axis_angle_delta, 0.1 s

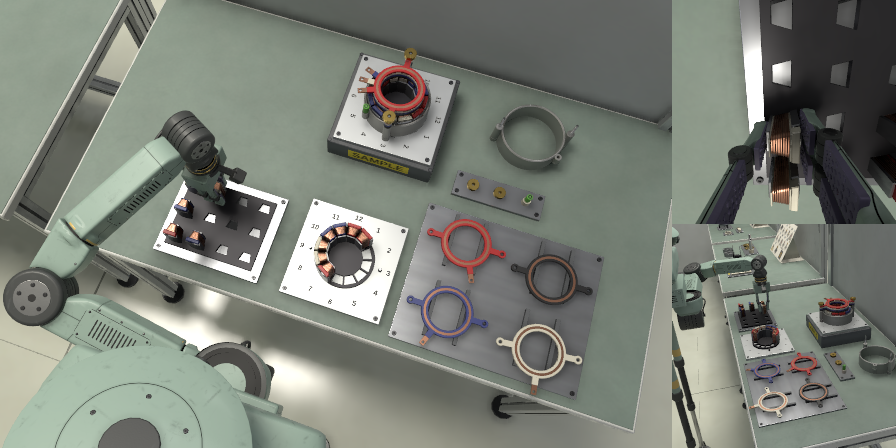R 591 210 53, 0 0 -100, -100 0 0, 29. Base. Camera 243 -183 1193, 30 10 -95, 32 -95 0

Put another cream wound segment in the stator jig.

position: 0.0 0.0 0.5; gripper: 2.0
